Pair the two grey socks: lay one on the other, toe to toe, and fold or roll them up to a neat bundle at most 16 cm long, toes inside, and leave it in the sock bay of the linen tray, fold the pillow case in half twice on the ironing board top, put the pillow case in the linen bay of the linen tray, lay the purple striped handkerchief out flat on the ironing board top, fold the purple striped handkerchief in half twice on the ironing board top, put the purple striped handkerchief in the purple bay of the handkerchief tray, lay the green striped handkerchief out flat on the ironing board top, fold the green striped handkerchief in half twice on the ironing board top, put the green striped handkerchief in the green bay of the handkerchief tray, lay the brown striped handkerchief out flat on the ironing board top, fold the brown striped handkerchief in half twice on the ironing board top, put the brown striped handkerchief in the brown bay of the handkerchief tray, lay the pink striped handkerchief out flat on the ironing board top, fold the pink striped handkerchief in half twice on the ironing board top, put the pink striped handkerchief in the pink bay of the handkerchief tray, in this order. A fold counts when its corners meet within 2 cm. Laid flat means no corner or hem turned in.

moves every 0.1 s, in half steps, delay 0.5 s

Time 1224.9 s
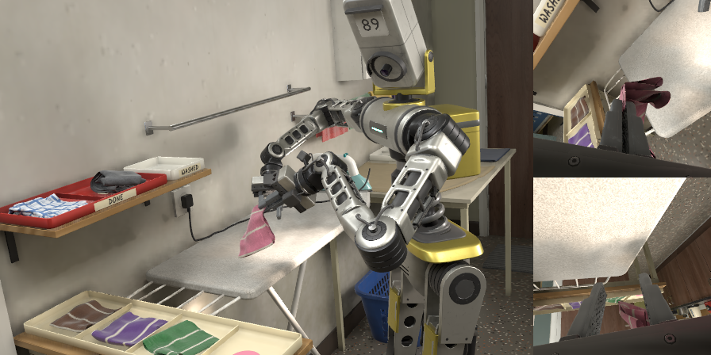C514 R489631666489571430599500484040e545572752 L485607613422548540559578523003e544605525

L493502444504498499500
L489502439504496499500
L486502439506496501500
L486500439
L489502436503496500500
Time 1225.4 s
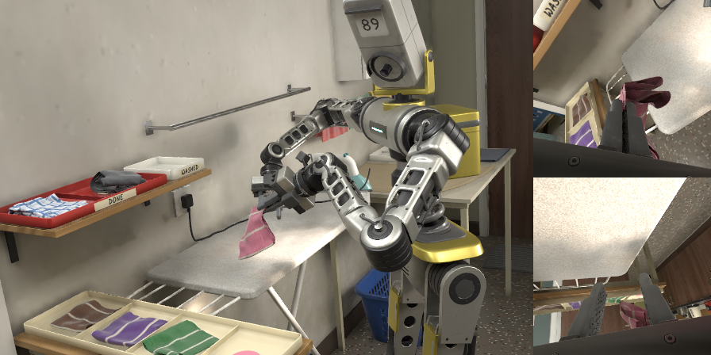C514 R489631666489571430599500484040e545572752 L484607607421547539559577524003e549603520

L488502435504496499500
L485504435504496499500
L482502434503496500500
L484502433503498500500
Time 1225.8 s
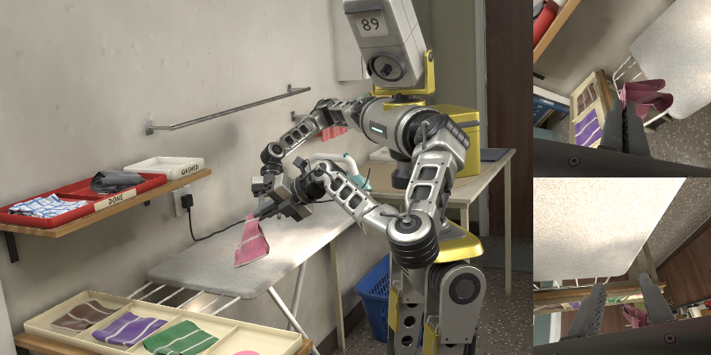C514 R489631666489571430599500484040e545572752 L482607593420546539558577528003e559598510

L485504435506498501500
L486504436506496501500
L486504439504496499500
L485504440504496499500
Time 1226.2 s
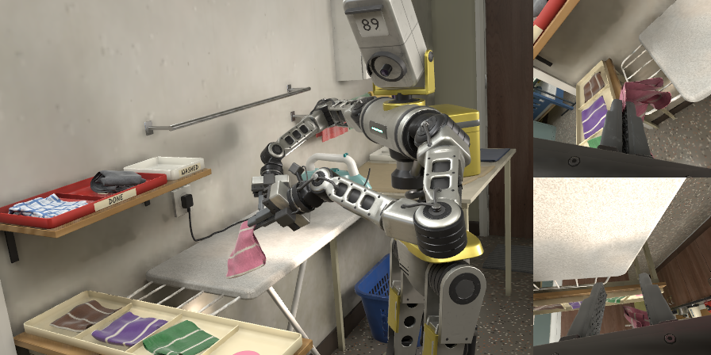C514 R489631666489571430599500484040e545572752 L478608579419545538557576531003e570591503

L483504439506496501500
L485504437506496501500
L483506439506494501500
L483510439506494501500
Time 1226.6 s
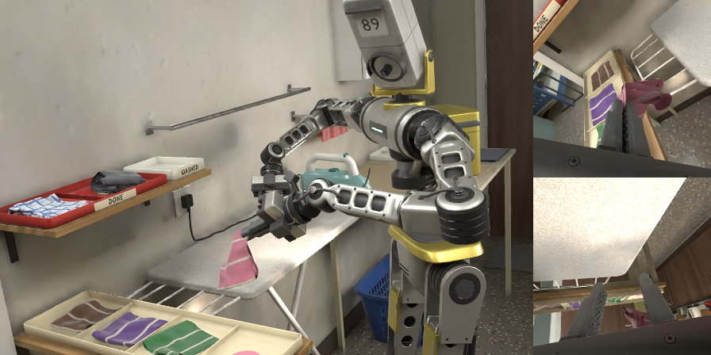C514 R489631666489571430599500484040e545572752 L475608564419544538557574535003e577584500

L485510437507496499500
L488512438507496499500
L490514438506496501500
L490516441506496501500
